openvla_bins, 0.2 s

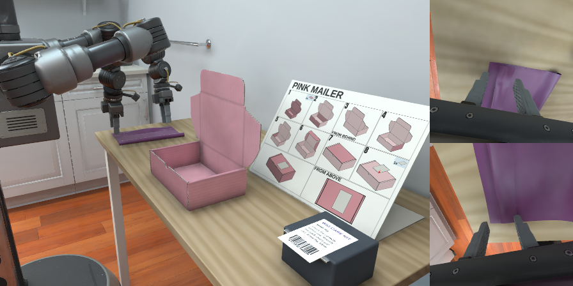R -397 -62 1336, -12 84 53, 47 51 -72, 44. L -205 -98 1430, 12 99 11, 45 4 -89, 44. Base. Camera 425, 0 -94 -34

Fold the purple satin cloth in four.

127 119 126 128 128 128 101 127 119 127 129 127 128 102 128 128 128
